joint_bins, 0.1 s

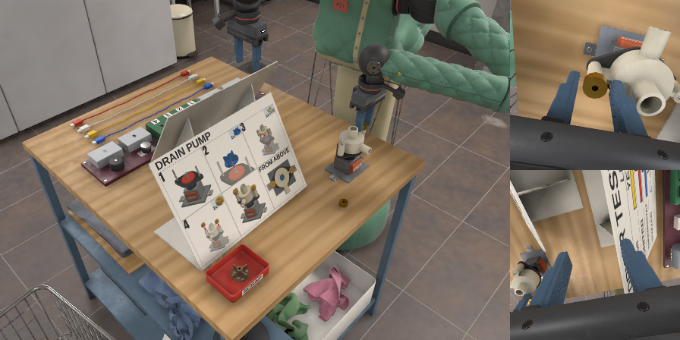R joints 117 31 -105 103 -68 85 -102, 734 -38 331, 0 0 -100, -18 -98 0, 55. L joints 69 62 -67 134 85 -99 149, 560 259 140, 0 0 -100, 98 -18 0, 34. Torso joints 696. Base. Camera 1681 646 948, -62 -43 -65, -57 82 0

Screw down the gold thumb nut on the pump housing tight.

128 128 128 128 128 128 128 127 129 128 128 128 129 128 131 45 128 128 128 128
